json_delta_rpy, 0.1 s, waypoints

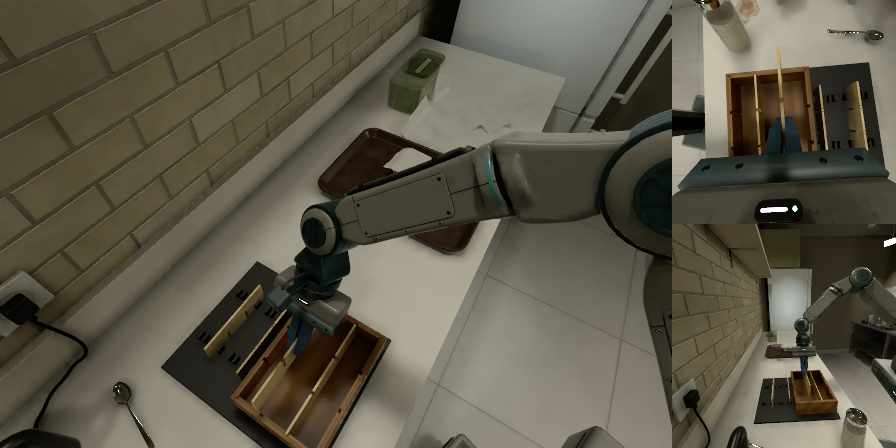R 550 146 130, -12 45 -89, 96 29 1, 3. Camera 340 254 734, 46 -41 -78, -65 -76 1

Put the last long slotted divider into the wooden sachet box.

{"arm": {"position": {"x": -3.4, "y": -1.1, "z": -4.5}, "rotation": {"roll": 0.0, "pitch": 0.2, "yaw": 0.1}, "grip": 0.00}}
